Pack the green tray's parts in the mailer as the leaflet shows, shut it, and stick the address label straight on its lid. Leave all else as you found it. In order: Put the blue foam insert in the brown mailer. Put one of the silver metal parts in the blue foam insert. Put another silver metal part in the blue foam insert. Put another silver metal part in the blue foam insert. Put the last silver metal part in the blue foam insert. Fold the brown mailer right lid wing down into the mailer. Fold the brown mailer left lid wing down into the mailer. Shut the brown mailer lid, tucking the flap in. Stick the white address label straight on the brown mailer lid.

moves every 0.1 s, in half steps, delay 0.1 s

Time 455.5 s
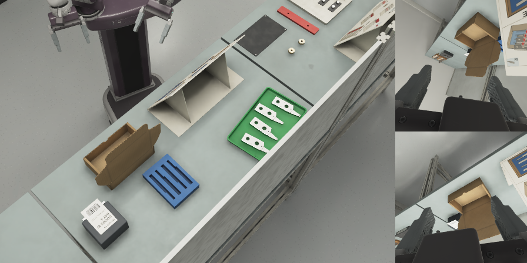C561 R402806507515594470592498539094e408713580 L467808522462560430592518465094e488716601

B535468534
B541462540
B545459545
B547459547
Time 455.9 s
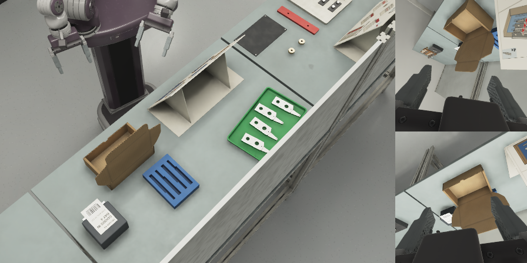C561 R407806482518594473587498549094e405713558 L470809503470561427595518475094e483717586

B546459545
B543461542
B538465538
B532472532
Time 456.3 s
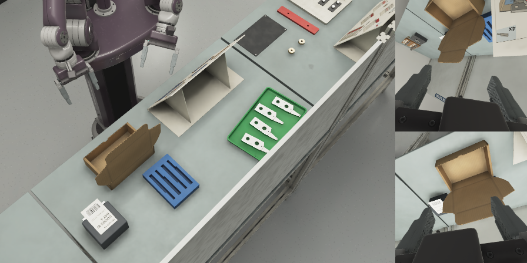C561 R417806453522595476580497560094e406713528 L477809482480561423598518488094e479716567

B523479523
B513487513
hold
hold
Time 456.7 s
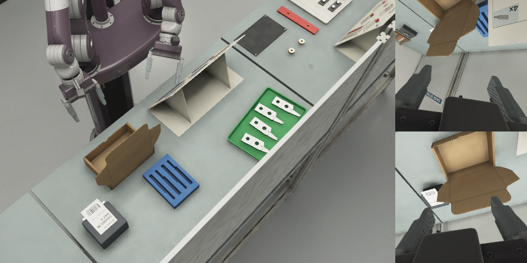C561 R424807440523595477576497565094e407713513 L482809473484561422598518494094e478716557

hold
hold
hold
hold
